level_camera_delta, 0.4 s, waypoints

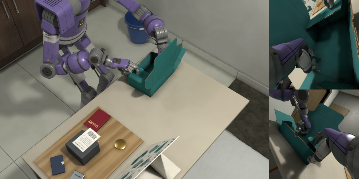R -57 1364 1217, 47 88 -7, 87 -48 -15, 64, tips 15 7 124, 24 86 125, 6 86 125, -10 41 66. L 136 1414 1277, 20 98 2, -1 -2 100, 0, tips 16 -35 107, 20 -49 106, 7 -46 60, -10 -43 55. Base. Camera 2246, -2 78 63, 100 3 0

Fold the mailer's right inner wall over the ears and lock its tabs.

R519502494499522501499t500500500i500500500m500500500r500500500 L500509500501500502500t504481489i503512490m500501503r500500500 B500500500
